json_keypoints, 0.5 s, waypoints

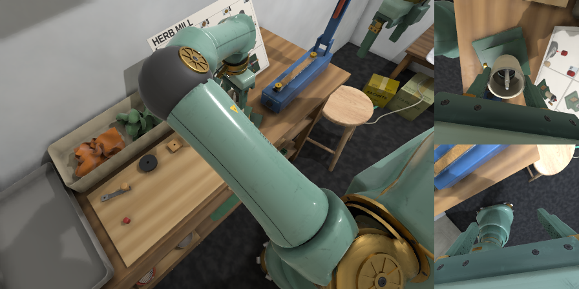R 424 -238 245, 0 0 -100, 0 -100 0, 110. L 548 139 135, 0 0 -100, 99 15 0, 57. Base. Camera 158 376 641, 47 -19 -86, -48 -87 -7
{"right": {"points": [423.7, -238.1, 365.3, 423.7, -173.1, 245.3, 423.7, -303.1, 245.3]}, "left": {"points": [548.5, 138.8, 255.5, 586.7, 144.7, 135.5, 510.2, 133.4, 135.5]}, "base": [0.0, 0.0, 0.000]}

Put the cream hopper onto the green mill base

{"right": {"points": [423.7, -238.2, 365.3, 423.7, -173.2, 245.3, 423.8, -303.2, 245.3]}, "left": {"points": [548.2, 138.7, 248.0, 581.6, 143.8, 128.0, 515.0, 134.0, 128.0]}, "base": [0.0, -0.1, 0.000]}
